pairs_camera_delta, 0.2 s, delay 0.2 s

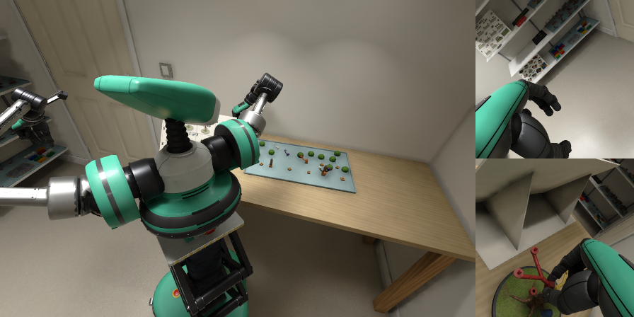R 6 -207 1337, -2 80 60, -99 7 -12, 2, tips 16 33 125, 16 56 126, 7 44 65, -10 42 58, -22 41 52. L -720 -64 836, -4 77 63, 91 29 -30, 45, tips 15 -16 124, 24 -76 125, 6 -77 125, -10 -40 66, -21 -39 59. Base. Camera 835, 3 -77 -63

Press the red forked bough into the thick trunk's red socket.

R: position x=-2 y=+0 z=-1 rotation rx=+0.1 ry=+0.0 rz=+0.0 grip=-1 thumb thumb_x=+0 thumb_y=+9 thumb_z=-3 index index_x=+1 index_y=-10 index_z=-4 middle middle_x=+0 middle_y=+1 middle_z=-1 ring ring_x=+0 ring_y=+1 ring_z=-2 little little_x=+0 little_y=+1 little_z=-1 | L: position x=-2 y=+1 z=+0 rotation rx=+0.0 ry=+0.0 rz=-0.1 grip=+1 thumb thumb_x=+0 thumb_y=+0 thumb_z=+0 index index_x=+0 index_y=+0 index_z=+0 ring ring_x=+0 ring_y=+0 ring_z=+0 little little_x=+0 little_y=+0 little_z=+0 | base forward=+0 left=+0 turn_left=+0.0
